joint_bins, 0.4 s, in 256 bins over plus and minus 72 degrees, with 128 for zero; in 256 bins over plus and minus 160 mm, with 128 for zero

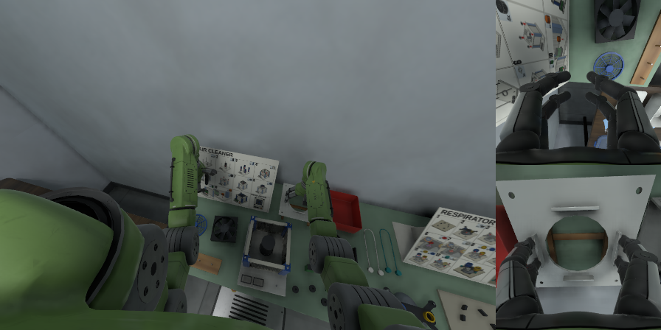R joints -9 19 16 57 142 114 61, 565 -125 79, 0 0 -100, -1 100 0, 123, tips 18 -72 147, 18 67 147, -18 67 148, -18 -71 146. L joints 21 -22 71 62 123 143 106, 443 339 210, 0 0 -100, -100 -7 0, 23, tips 19 20 147, 18 -20 146, -18 -20 146, -18 20 146. Torso joints 843. Base. Head 16 52. Camera 107 21 883, 59 17 -79, 27 -96 0

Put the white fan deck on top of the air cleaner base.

128 118 151 138 105 165 106 218 128 128 128 128 128 128 128 128 128 128 128 128 128 128 128 128 128 128 128 46 128 128 128 128 128 128 128 128 128 128 128 128 128 128 128 128 128 128
